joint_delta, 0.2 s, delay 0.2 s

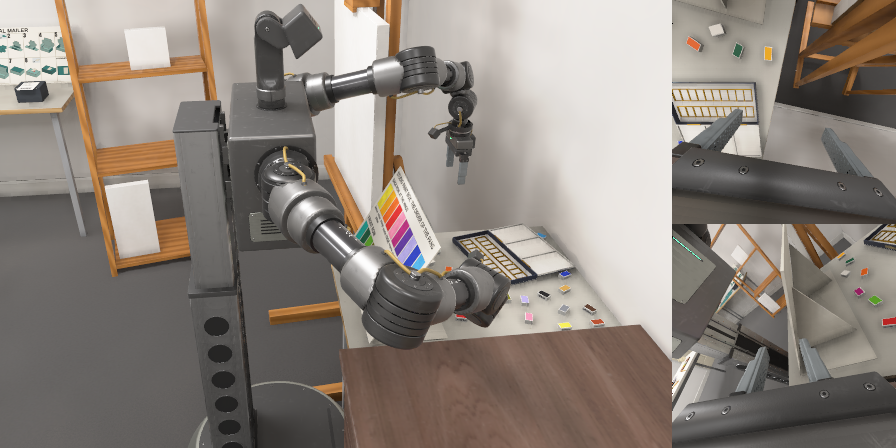R joints 89 71 -110 115 -39 51 -114, 347 -261 1001, -33 86 -39, 87 12 -48, 44. L joints 111 -23 123 87 67 20 -153, 586 282 998, 0 0 -100, 0 100 0, 110. Torso joints 755. Base. Camera 34 -1316 1798, 10 85 -51, 99 -12 0

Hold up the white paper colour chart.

R385549506504680473564500 L499501500499500500500500 B500500500
